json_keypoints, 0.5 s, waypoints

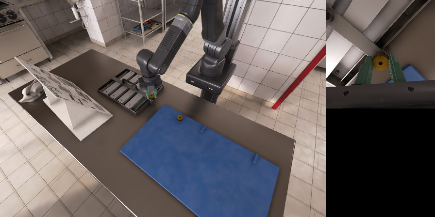R 506 -158 928, 0 0 -100, -72 69 0, 28. Base. Camera 923 223 1510, -51 -37 -78, -57 82 -2
{"arm": {"points": [505.9, -158.1, 1048.5, 523.6, -174.7, 928.5, 488.6, -141.5, 928.5]}, "base": [0.0, 0.0, 0.000]}

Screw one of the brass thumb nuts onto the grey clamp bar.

{"arm": {"points": [505.1, -158.9, 1047.9, 506.8, -190.5, 927.9, 503.4, -127.4, 927.9]}, "base": [0.2, 0.1, 0.000]}
